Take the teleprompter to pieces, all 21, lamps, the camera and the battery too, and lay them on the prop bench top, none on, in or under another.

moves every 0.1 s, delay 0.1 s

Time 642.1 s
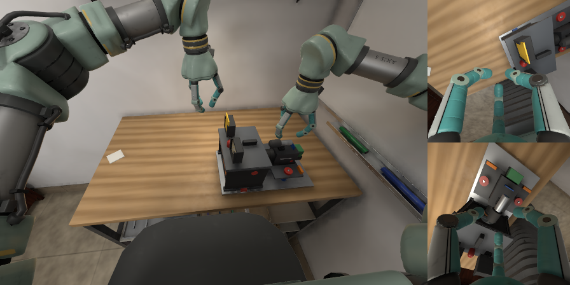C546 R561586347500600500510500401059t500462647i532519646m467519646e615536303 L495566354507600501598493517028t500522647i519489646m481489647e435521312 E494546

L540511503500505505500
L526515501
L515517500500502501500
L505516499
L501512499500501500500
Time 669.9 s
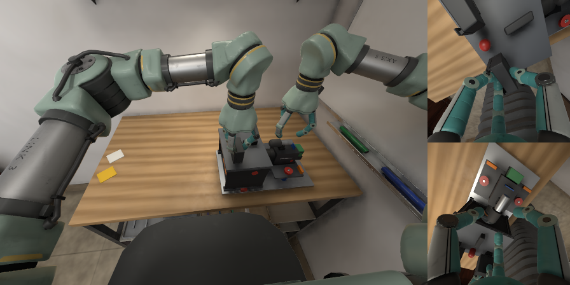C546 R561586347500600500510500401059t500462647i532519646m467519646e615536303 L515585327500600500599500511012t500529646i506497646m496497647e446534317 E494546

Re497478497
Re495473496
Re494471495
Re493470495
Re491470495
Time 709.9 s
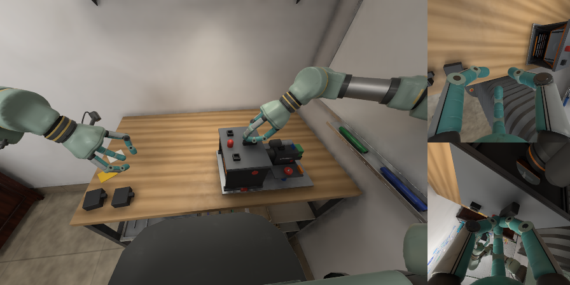C546 R530592346437577494510501400000t500496646i502506644m493503646e618537302 L436592324547586517565453560039t500527646i524486646m477486646e364571264 E494546

L562478518490489508500
L563479518490490508500
L562479517490490508500
L561478516490490508500
L560479517491489507500
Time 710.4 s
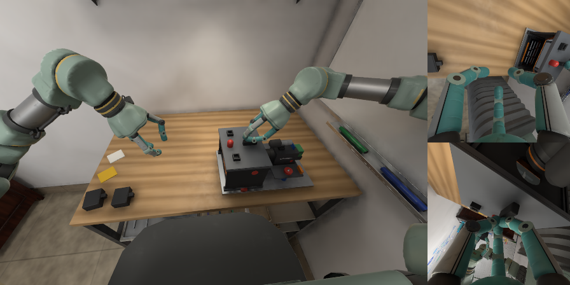C546 R529592345437577494510501401000t500496646i502506644m493502646e617537302 L459585331536593511559469574039t500527646i524486646m476486646e382564292 E494546

L561480517491489507500
L561485516492490507500
L561489515493490507500
L562493513495491508500
L564496512496491507500
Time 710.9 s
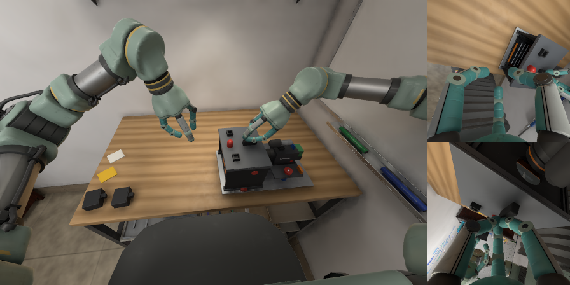C546 R529592345437577494510501401000t500496646i501506644m493502646e617537302 L482579337525597503551484585039t500527646i524486646m476486646e406553310 E494546

L563499512497491507500
L560502511498492506500e568490515
L552507509499493506500
L542511506499495504500
L530514503499496503500
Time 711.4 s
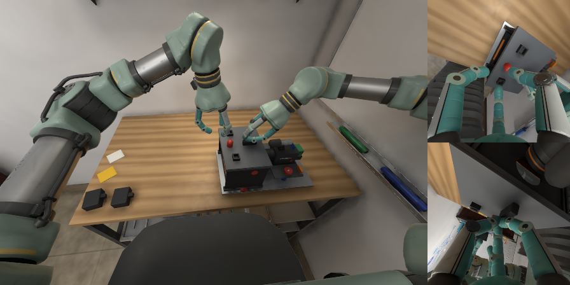C546 R529592345437577494510501400000t500496646i501506644m493502646e617537302 L505579342516599501542492590039t500527646i524486646m476486646e432546318 E494546

L520514500
L511511499
L505508499
L501504499
hold
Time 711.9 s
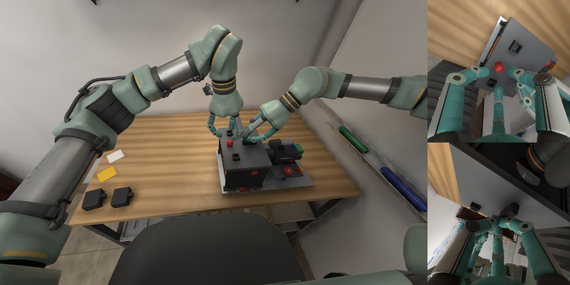C546 R529592345437577494510501400000t500496646i501506644m493502646e617537302 L512584342514599501540494591039t500527646i524486646m476486646e441548319 E494546

hold
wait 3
L498499499
hold
hold
L498499499
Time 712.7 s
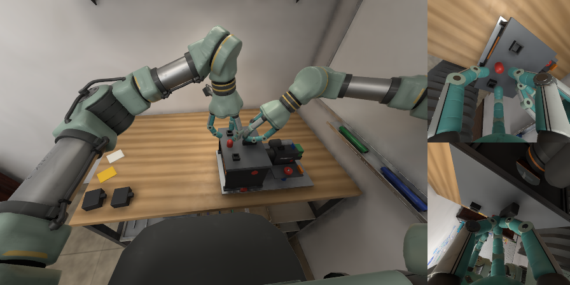C546 R529592345437577494510501401000t500496646i501506644m493502646e617537302 L512585342514599501540493591039t500527646i524486646m476486646e441548319 E494546

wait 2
L499500499
L500501499
L500503499
L500505499
L500506499
L500507499
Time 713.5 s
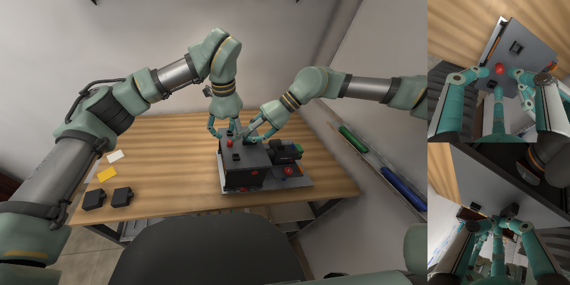C546 R529592345437577494510501400000t500496646i501506644m493502646e617537302 L512585342514599501540493591039t500527646i524486646m476486646e441549319 E494546

L500507499
L501508499
L501508499
L501508499
L501507500
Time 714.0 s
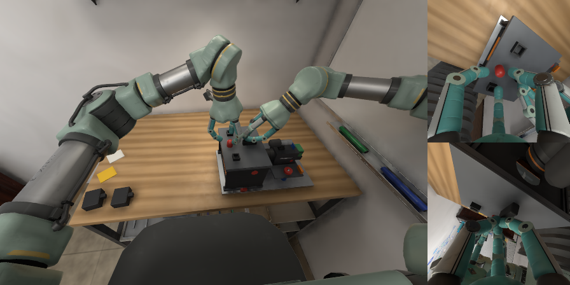C546 R529592345437577494510501400000t500496646i501506644m493502646e617537302 L512589342514599501540493591039t500527646i524486646m476486646e441551319 E494546

L500507500
L500507500
L500507499
L501507499
L501507499
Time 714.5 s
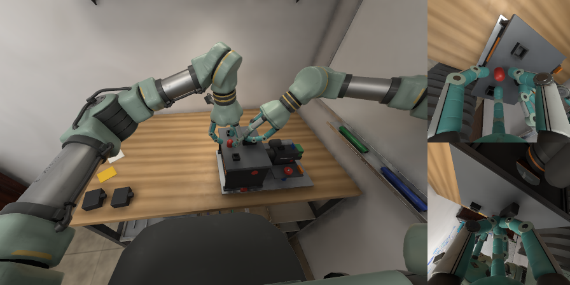C546 R529592345437577494510501400000t500496646i501506644m493502646e617537302 L513592342514599501540493591039t500527646i524486646m476486646e441554319 E494546

L501507499
L500506499
L500505499
hold
hold
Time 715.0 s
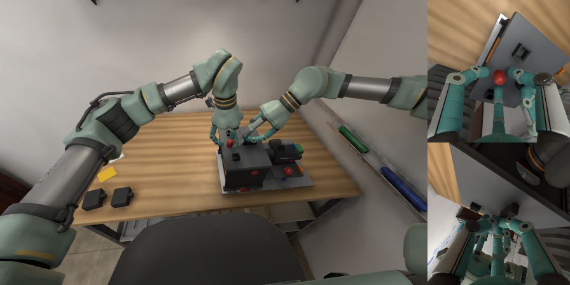C546 R529592345437577494510501400000t500496646i501506644m493502646e617537302 L514595342514599501540493591039t500527646i524486646m476486646e441556319 E494546

hold
hold
Lt500496500i496502500m504502500
hold
Lt500496500m504503500
Lt500496500i496502500m504503500
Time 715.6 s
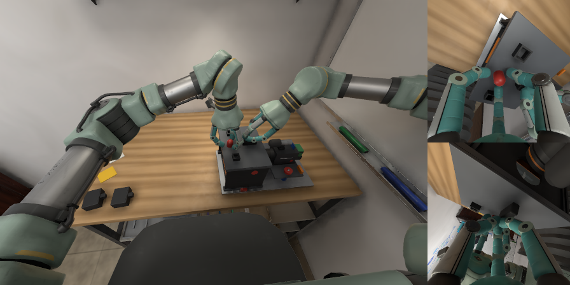C546 R529592345437577494510501400000t500496646i501506644m493502646e617537302 L514595342514599501540493591032t500524646i521488646m479488646e441556319 E494546

Lt500496500i496502500m504503500
Lt500496500i496502500m504502500
Lt500496500i496502500m504502500
Lt500496500i496502500m504502500
Lt500501500i496502500m500501500
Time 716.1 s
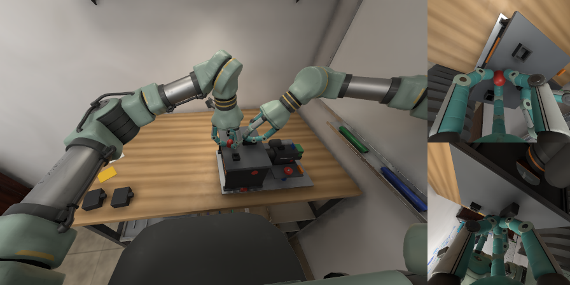C546 R529592345437577494510501400000t500496646i501506644m493502646e617537302 L514595342514599501540493591021t500519647i516490646m484491647e441556319 E494546

Lt500501500i496503500
Lt500497499i498501499m503502498
Lt500491497i492505495m511506495
R498507498 Lt500489496i488507493m514508493
Lt500488495i486508492m515509492
hold
hold
hold
hold
R498506497
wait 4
L499498499
L500497499
L500496499
L500495499
L500494499t500487494i485509492m517510491
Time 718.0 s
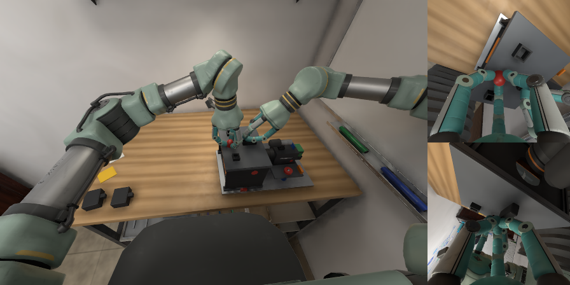C546 R529592345437577494510501400000t500496646i500506644m492502646e617537302 L514595342514599501540494591016t500517646i513492646m486492646e441556319 E494546

L500493499t500486493i483510490m519511489
L499493498i484510490m518510489
L500495499t500489494i487508492m514509492
L500495499t500489495
R498507497 L499494500i487507493
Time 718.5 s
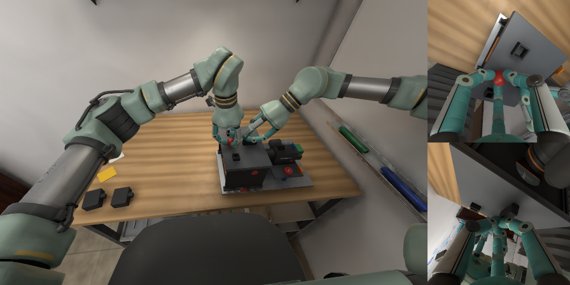C546 R529592345437577494510501400000t500496646i500506644m492502646e617537302 L514593342514599501540493591016t500517646i514492646m487491646e442555319 E494546

L498493500
L498493500
Ri467475459 L498492499
L498492499
L499492499
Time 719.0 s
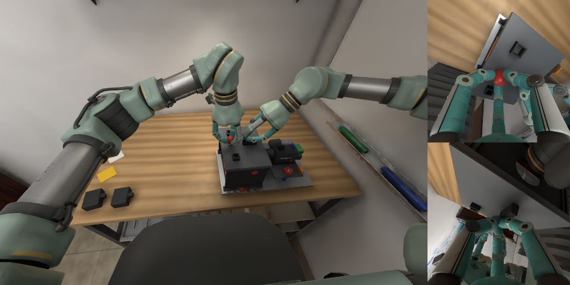C546 R529592345437577494510501401000t500496646i500506644m492501646e617537302 L514591342514599501540493591016t500517646i514492646m486491646e442553319 E494546

L499493499
L500495499
hold
hold
hold
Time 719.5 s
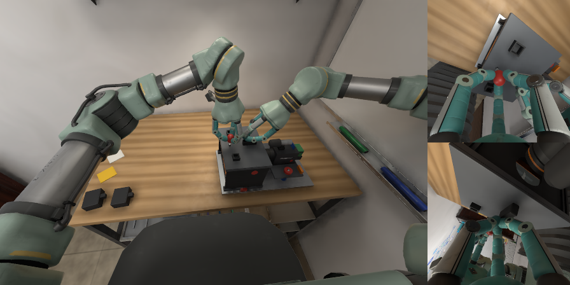C546 R529592345437577494510501400000t500496646i500506644m492501646e617537302 L514589342514599501540493591016t500517646i514492646m486491646e442551319 E494546

Ri466476459 L498497499
R497506498t500526479i473480470m534483467 L497496500
Rt500504493i494493491m513496489 L494492499e498499500
R498505498t500483500i516506502m491508500 L491490498501500500500
R498503498t500480501i522509504m487511501 L484487497t501488494i487506493m513510492
R500502498i526511506 L477487497
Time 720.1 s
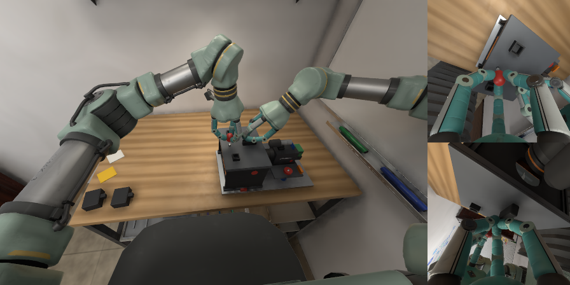C546 R529593345437577494510500401001t500491644i500506641m490501644e617537302 L513588342514599501540493591016t500517646i514492646m486491646e441551319 E494546

R501501497i529512507m493507501 L466489496
R502500497i531512507 L457493494
R502499497i532508507 L447497493
R502499497i533508508 L440501491
R502499497500500498500i532509508 L437505491e443510485
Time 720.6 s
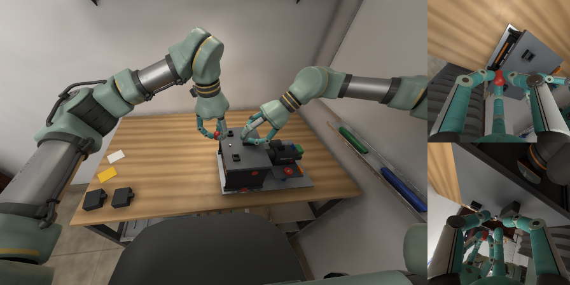C546 R529592345436577494510501401028t500475646i511512641m479513646e617537302 L500585341514599502540492591016t500517646i513492646m486492646e429550318 E494546

R503499498500500497500i532509508e497498502 L437509491
R503499497500500495500i533508507 L438515492
R504498497500500493500i534508507 L439518493e447516477
R504499496501500490500 L439523493
R505499496501500487500i530507504 L440525492
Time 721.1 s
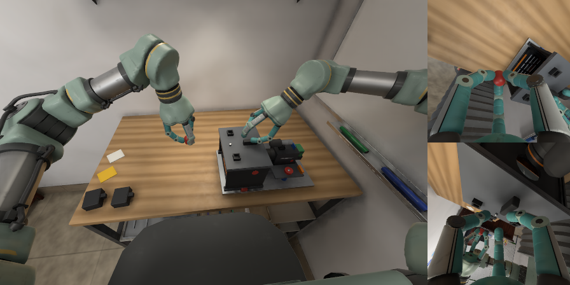C546 R530589345439579494510501401034t500475646i521513645m478513646e617534301 L476588338514599502540492591016t500517646i513492646m486492646e407553310 E494546

R505498497501500485500i528507504 L440526491
R504497497501500485500i526507504 L441527490
R503497496501500484500i522506503 L440529490
R502498496501500484500i509503501 L440529491
R500495496502499484500i483496498 L439528491
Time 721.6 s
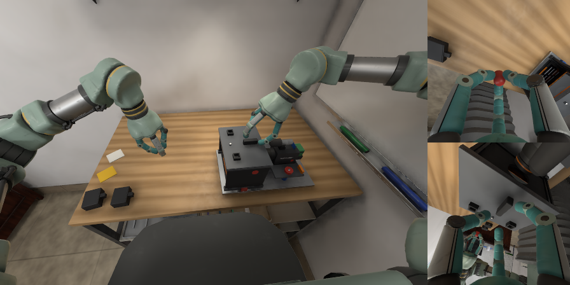C546 R532588344454589495510500400050t500475646i545518650m478513646e613526303 L453598335514599502540492591016t500517646i513492646m486492646e388560298 E494546

R499496496502500484500i477494497 L440527491
R498499497502500483500i481495497e473475511 L443527492e470514462
R498501497502500483500 L448529492
R497503498502500484500 L456530493500500501500
R496505497502500484500 L464532493
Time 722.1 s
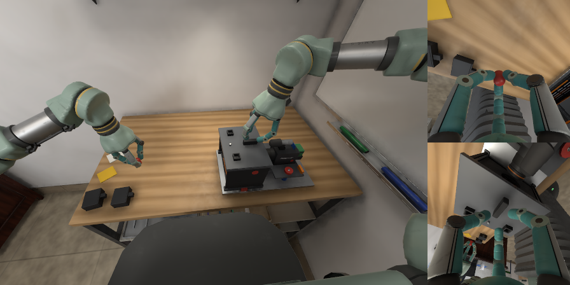C546 R532588343475597497510500401036t500475646i524513647m478513646e604517306 L430610332514599502540493591016t500517646i513492646m486492646e374565282 E494546

R496505497502500485500 L474532494
R497504497502500486500 L481532496
R498503497501500489500 L487530499
R498502498501500491500 L491527500
R499501498501500494500 L494520500
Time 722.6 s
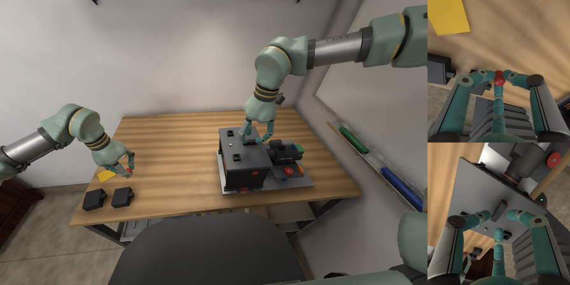C546 R531590342494600500510500401035t500475646i522513647m478513646e593511310 L419623330513599502540493591016t500517646i513492646m486492646e369571274 E494546

R499500499501500496500 L496514500
hold
hold
R501499499500500499500
L501499499
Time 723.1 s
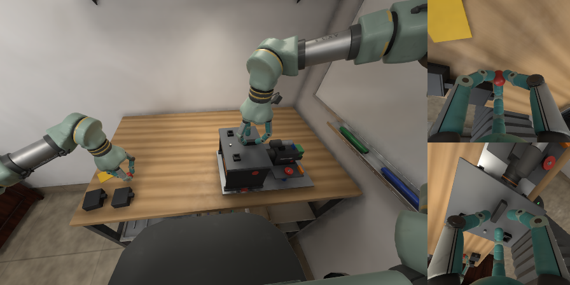C546 R531591342500600500510500401035t500475646i522513647m478513646e590510311 L418629331513599502540493591016t500517646i513492646m486492646e369574272 E494546

hold
hold
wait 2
R502500499 L502498499
L503498499
hold
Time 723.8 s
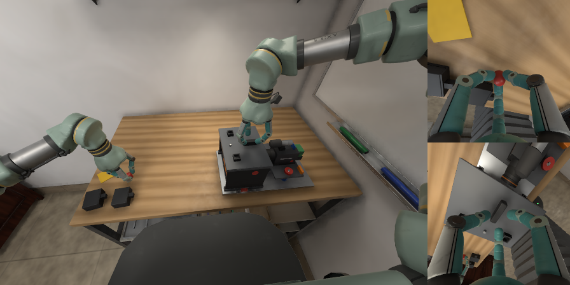C546 R531591342501600500510500401035t500475646i522513647m478513646e589510311 L418629331513599502540493591016t500517646i513492646m486492646e369574272 E494546

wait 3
L500499499
L500501499
L500503500
L501505500
L502506500t501488494i488507494m514509492
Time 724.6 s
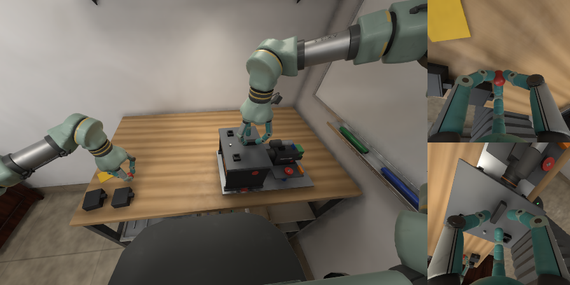C546 R531591342501600500510500401035t500475646i522513647m478513646e589510311 L418630331513599502540493591016t500517646i513492646m486492646e369574273 E494546

L502506500
L501506500
L501505500t501488494
L501504499t501488494
L501504499t501488494
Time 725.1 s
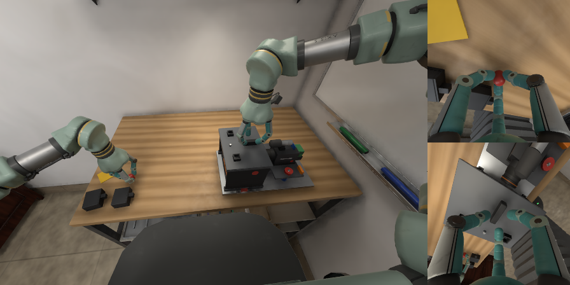C546 R531591342501600500510500401035t500475646i522513647m478513646e589510311 L418633331513599502540493591016t500517646i513492646m486491646e370575273 E494546

L500503499t501489494
L500503499t501489494
L500503499t501489494
L500503498t501489495
L500502498t501489495
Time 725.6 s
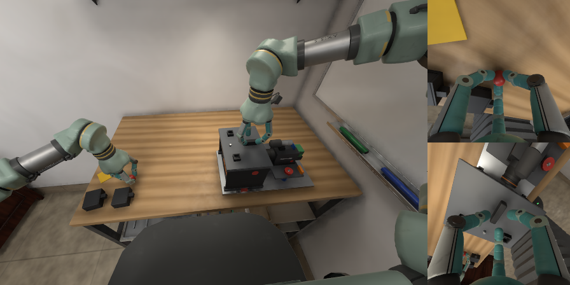C546 R531591342501600500510500401035t500475646i522513647m478513646e589510311 L418635331513599502540493591016t500517646i513492646m486491646e370576273 E494546

L500502498t501489495
L500501499t501489495
L500502499t501488495
L500498499t501487494i486507493m516510491
Lt501486493i485508492m517510490
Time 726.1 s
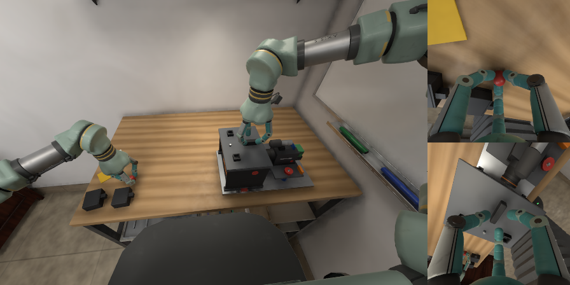C546 R531591342501600500510500401035t500475646i522513647m478513646e589510311 L418636331513599502540493591016t500517646i513492646m486492646e370577272 E494546

Lt501486493
Lt501486493
Lt501486494
L501499499t501486494
Lt501490495i488506494m513509493
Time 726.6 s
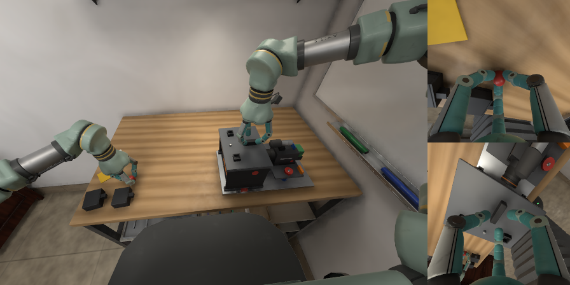C546 R531591342501600500510500401035t500475646i522513647m478513646e589510311 L418635331513599502540493591016t500516646i513492646m487491646e370576272 E494546

Lt500497498i496502498m504503498
Lt500501500i501500500m499500500
Lt500502500i502499500m498499500
Lt500503500i503498500m498498500
Lt500504500i503498500m497498500
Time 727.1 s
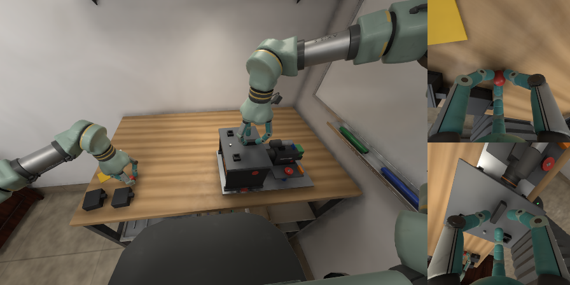C546 R531591342501600500510500401035t500475646i522513647m478513646e589510311 L418635331513599502540493591021t500519646i515491646m485490647e370577272 E494546

Lt500510500i510495500m491495500
Lt500508500
hold
Lm497499500
hold
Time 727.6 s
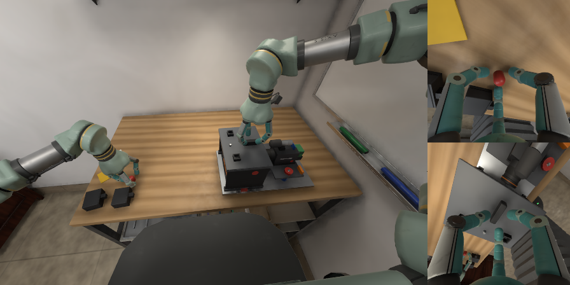C546 R531591342501600500510500401035t500475646i522513647m478513646e589510311 L418635331513599502540493591041t500529646i524486646m475485647e370577272 E494546

L500498499
L501496499
L500493499
L500488499
L500483500
L501479500
L501477500
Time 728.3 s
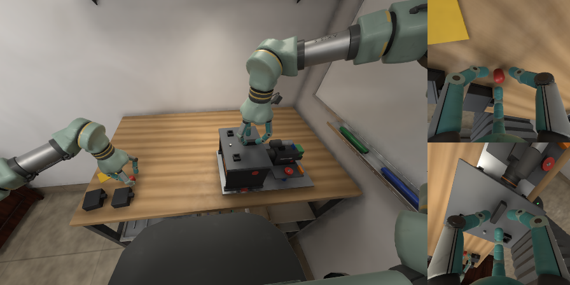C546 R531591342501600500510500401035t500475646i522513647m478513646e589510311 L418633331513599502540493591042t500529646i525486646m475485647e369575272 E494546

L501478500
L500480499
L501484499
L501489499
hold
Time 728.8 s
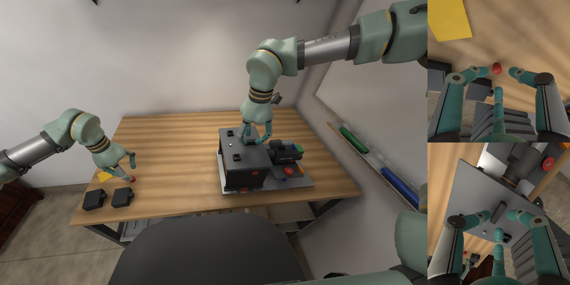C546 R531591342501600500510500401035t500475646i522513647m478513646e589510311 L418625331513599502540493591042t500529646i525486646m475485647e369571273 E494546

hold
hold
hold
L502493497500500499500
R501500499 L505486496500500498500
R501502499 L508474493500500496500
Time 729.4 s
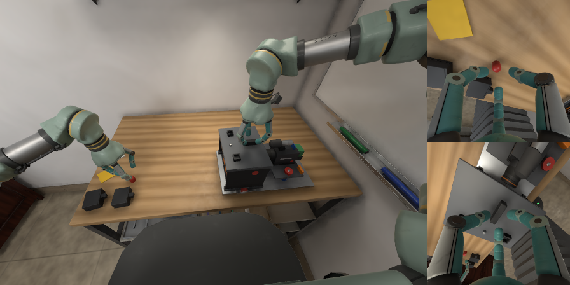C546 R531591342501600500510500401035t500475646i522513647m478513646e589510311 L418624331514599502540493591042t500529646i525486646m475485647e369571273 E494546

R502504499 L512463492501500494500
R502506499 L515452490501500492500
R502507499 L518443489501500490500
R502508499 L521438488501500488500
R501508499 L523436489501500486500
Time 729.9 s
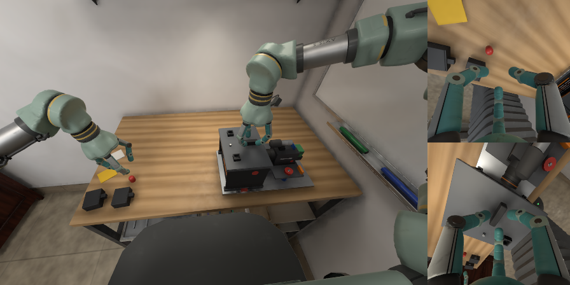C546 R531593342501600500510500401035t500475646i522513647m478513646e590511311 L423608328523597503539488591042t500529646i525486646m475485647e367566272 E494546

R501508499 L523440490501500486500
R501507499 L521448491501500486500
R501505499 L517460493501500489500
R500503499 L512472495501500492500
L508483497
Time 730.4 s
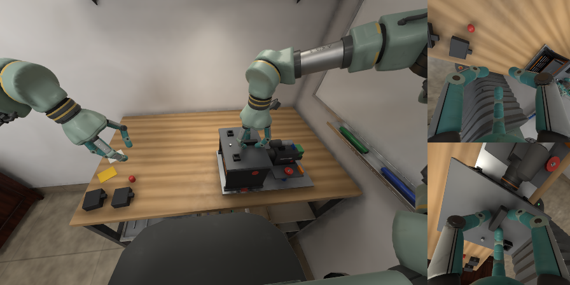C546 R531597343501600500510500401035t500475646i522513647m478513646e590513312 L431588325539592504536480591042t500529646i525486646m475485647e367561273 E494546

hold
Ri499500499 L502496499
hold
Ri498500499
Ri499500500
Rt500503500i497498500m502498500
Rt500504500m503497500
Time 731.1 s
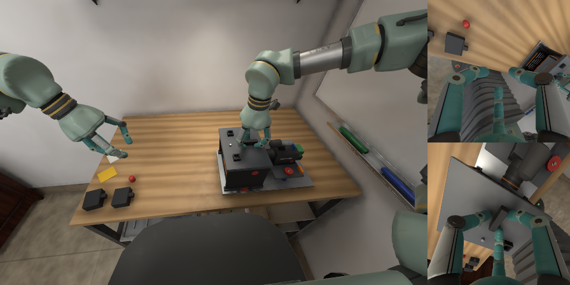C546 R531597343501600500510500401034t500475646i521512646m479513646e589513312 L433585325542591505536479591042t500529646i525486646m475485647e367560273 E494546

Rt500504500i497498500
Rt500504500i496498500m504498500
Rt500504500m504498500
Rt500505500i496498500
Rt500505500i496497500m504498500
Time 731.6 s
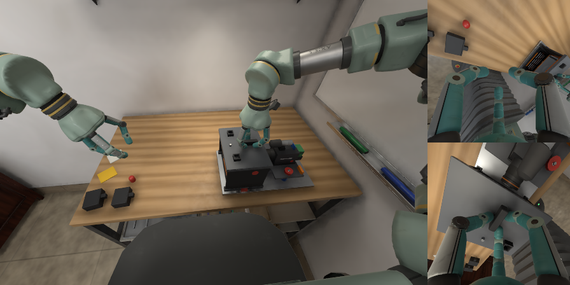C546 R531597343501600500510500401023t500481646i517510646m483510646e590513312 L433585325542591505536479591042t500529646i525486646m475485647e367560273 E494546

Rt500499500i499499500m504498500
Rt500499500i501500500m505497500
hold
Rm506496499
Rm506496499
Rm507496499
Rm507496499
Rm508495498
Rm508495498
Rm509494498
R503501500
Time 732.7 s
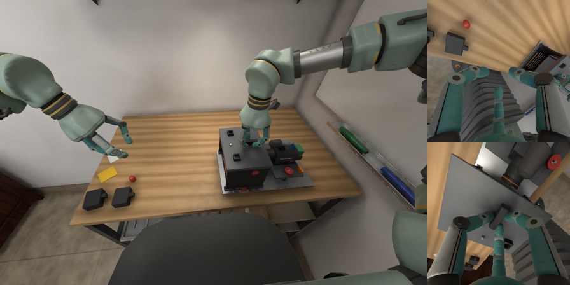C546 R531596343500600500511500401020t500480647i517510647m488508649e590513313 L433585325542591505536479591042t500529646i525486646m475485647e367560274 E494546

Rt500513494i485491492m518489488
R504501500t500524487i472484481m531481474
R503500500t500532479i466480471m536476462
R503498500i474481476m529476468
R503497500t500529481i473481475m531477467
